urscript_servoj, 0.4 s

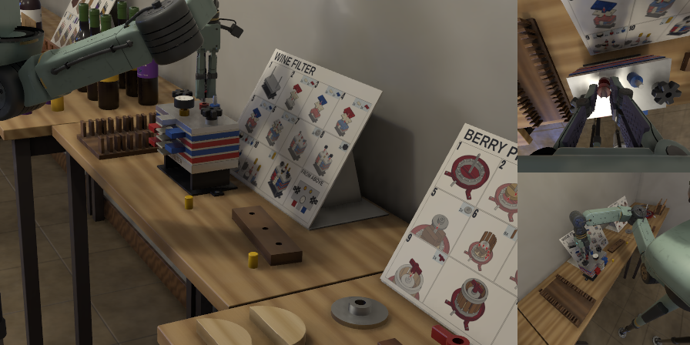R joints 27 111 -74 110 -65 96 72, 582 237 197, 0 0 -100, 28 -96 0, 20. Torso joints 592. Base. Camera 664 -1549 655, 2 94 -34, 100 -1 3
servoj([0.4627, 1.9396, -1.2996, 1.9263, -1.1306, 1.6786, 1.2558])
rq_move(213)
set_torso([0.592])
set_base([0.000, 0.000, 0.0000])

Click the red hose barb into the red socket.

servoj([0.4635, 1.9333, -1.3097, 1.9299, -1.1400, 1.6708, 1.2536])
rq_move(254)
set_base([0.000, 0.000, -0.0001])
